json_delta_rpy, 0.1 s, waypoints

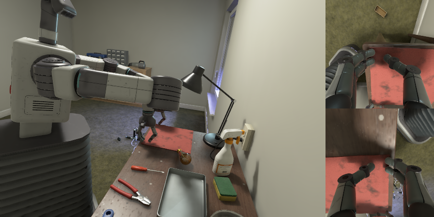R 479 -144 786, 0 -1 -100, -70 72 -1, 22, tips 0 -20 144, 12 19 146, -12 19 146. L 649 21 786, 0 -1 -100, 69 -72 0, 19, tips 0 17 143, 12 -19 145, -12 -19 145. Camera 49 -885 1297, 54 77 -35, 83 -54 9

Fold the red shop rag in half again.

{"right": {"position": {"x": -0.9, "y": 0.6, "z": -9.9}, "rotation": {"roll": 0.1, "pitch": 0.2, "yaw": 0.0}, "grip": 0.24, "thumb": {"thumb_x": 0.0, "thumb_y": -4.8, "thumb_z": 1.9}, "index": {"index_x": 0.0, "index_y": 3.8, "index_z": 0.9}, "middle": {"middle_x": 0.0, "middle_y": 3.8, "middle_z": 0.9}}, "left": {"position": {"x": 0.0, "y": 0.2, "z": -9.8}, "rotation": {"roll": 0.0, "pitch": -0.1, "yaw": 0.0}, "grip": 0.24, "thumb": {"thumb_x": 0.0, "thumb_y": 7.4, "thumb_z": 2.4}, "index": {"index_x": 0.0, "index_y": -4.0, "index_z": 1.9}, "middle": {"middle_x": 0.0, "middle_y": -3.9, "middle_z": 1.6}}}
